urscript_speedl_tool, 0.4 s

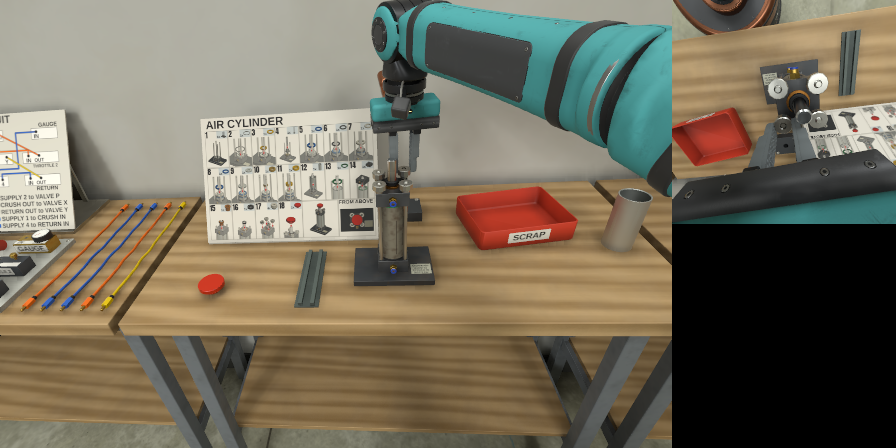R 97 312 646, 0 100 0, -100 0 -2, 22. Base. Camera 539, -5 56 83, 100 9 0

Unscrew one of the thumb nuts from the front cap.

speedl(in_tool([0.006, -0.008, 0.000, -0.01, -0.01, 2.06]), a=5)
rq_move(169)
set_base([0.000, 0.000, 0.000])
